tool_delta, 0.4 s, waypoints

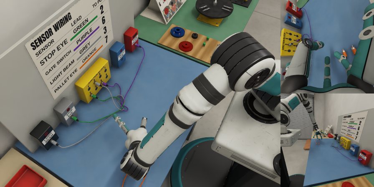R 1 852 423, 8 64 76, -22 76 -61, 42, tips 0 -29 146, 112 -37 129, 17 24 147, -17 23 147, -113 -37 129. Base. Camera 958, -1 82 58, 100 1 0

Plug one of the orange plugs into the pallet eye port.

R526540514499524506499i500500500m500500501r500500500l500500500
